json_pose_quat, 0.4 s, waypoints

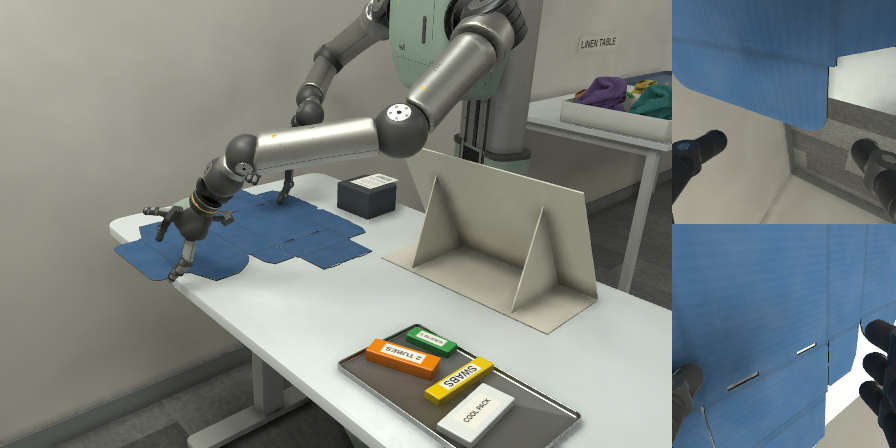R 461 -165 812, 60 24 -76, 71 28 65, 107, tips 0 -64 145, 23 60 147, 0 61 147, -23 60 147. L 751 156 806, 49 -38 -79, -13 86 -49, 84, tips 0 55 145, 23 -102 130, 0 -46 146, -23 -103 129. Base. Camera 822 1363 1361, -32 -87 -38, -94 34 2
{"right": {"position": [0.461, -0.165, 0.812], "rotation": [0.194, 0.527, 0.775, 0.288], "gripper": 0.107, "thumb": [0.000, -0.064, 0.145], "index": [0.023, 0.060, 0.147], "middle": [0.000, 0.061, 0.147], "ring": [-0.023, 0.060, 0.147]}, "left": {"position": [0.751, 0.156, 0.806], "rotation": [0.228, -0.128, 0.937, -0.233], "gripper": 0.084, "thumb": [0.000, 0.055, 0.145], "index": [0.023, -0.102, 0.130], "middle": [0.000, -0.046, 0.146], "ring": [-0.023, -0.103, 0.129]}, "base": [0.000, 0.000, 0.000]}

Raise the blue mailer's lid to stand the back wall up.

{"right": {"position": [0.464, -0.152, 0.806], "gripper": 0.098, "thumb": [0.000, -0.061, 0.145], "index": [0.023, 0.053, 0.147], "middle": [0.000, 0.055, 0.147], "ring": [-0.023, 0.052, 0.147]}, "left": {"position": [0.756, 0.154, 0.799], "rotation": [0.231, -0.124, 0.934, -0.242], "gripper": 0.056, "thumb": [0.000, 0.042, 0.140], "middle": [0.000, -0.031, 0.131]}}
